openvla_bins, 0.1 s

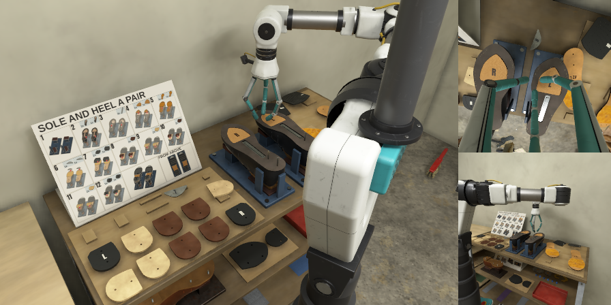R 108 -122 1232, 0 78 62, 95 -21 25, 28, tips 0 -20 200, 17 10 200, -17 10 200. Base. Camera 823, 0 -78 -62

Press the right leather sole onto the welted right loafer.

136 123 133 128 132 131 56 128 124 128 132 130 128 124 130 128 128 128 128
